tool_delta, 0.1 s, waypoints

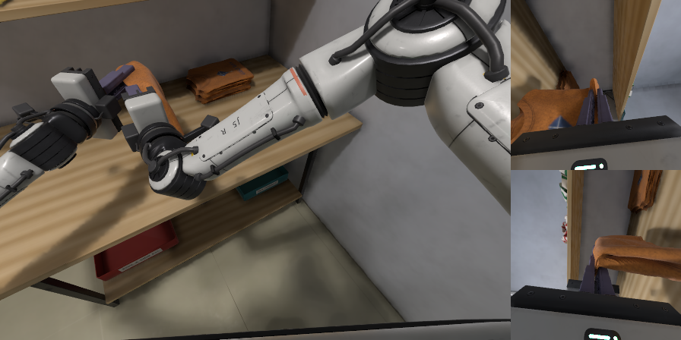R -247 254 400, -54 4 84, -1 100 -6, 6. L -299 261 499, 12 5 99, 1 -100 5, 7. Base. Head -3 52. Camera 1294, 0 78 62, 100 0 0

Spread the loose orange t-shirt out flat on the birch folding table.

R510497501500500505499 L492504503503500504499 B500500500 E502501
